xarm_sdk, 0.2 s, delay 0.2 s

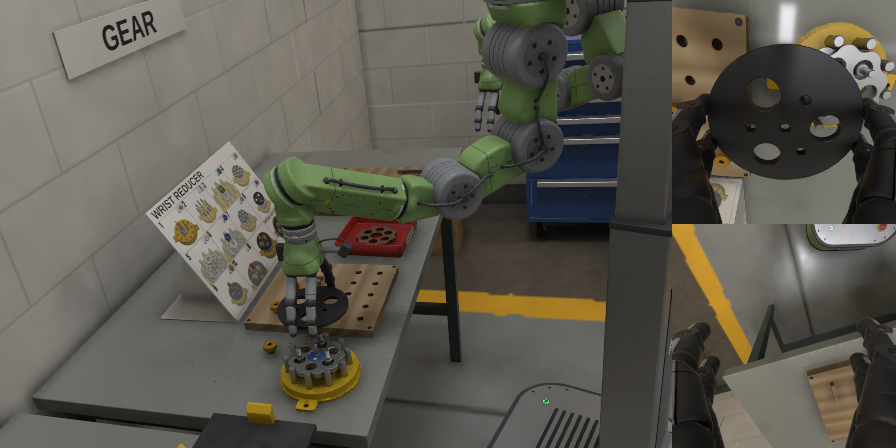R 377 -371 144, 0 0 -100, 0 100 0, 126, tips 18 -74 147, 18 74 147, -18 74 147, -18 -74 147. L 362 555 88, 0 -1 -100, -36 93 -1, 126, tips 19 73 146, 18 -70 147, -18 -70 147, -18 73 146. Base. Camera -330 1333 761, 55 -71 -44, -82 -56 -14
right.set_servo_cartesian([376.6, -371.3, 144.2, 180.0, -0.1, 180.0])
right.set_gripper_position(850)
right.move_thumb(18.4, -73.8, 146.7)
right.move_index(18.4, 73.7, 146.7)
right.move_middle(-18.4, 73.7, 146.7)
right.move_ring(-18.4, -73.7, 146.7)
left.set_servo_cartesian([361.7, 554.9, 87.7, -179.6, 0.1, -158.7])
left.set_gripper_position(850)
left.move_thumb(18.6, 72.6, 146.1)
left.move_index(18.4, -69.5, 147.0)
left.move_middle(-18.4, -70.0, 147.2)
left.move_ring(-18.4, 72.8, 146.3)
base.move(0.0, 0.0, 0.0)

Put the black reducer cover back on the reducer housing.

right.set_servo_cartesian([376.5, -371.4, 144.3, 179.9, -0.1, 180.0])
left.set_servo_cartesian([325.2, 606.7, 78.0, -179.9, 0.0, -162.2])
left.set_gripper_position(748)
left.move_thumb(17.9, 58.9, 150.0)
left.move_index(18.4, -43.2, 152.1)
left.move_middle(-18.4, -45.8, 152.3)
left.move_ring(-18.4, 41.9, 152.9)
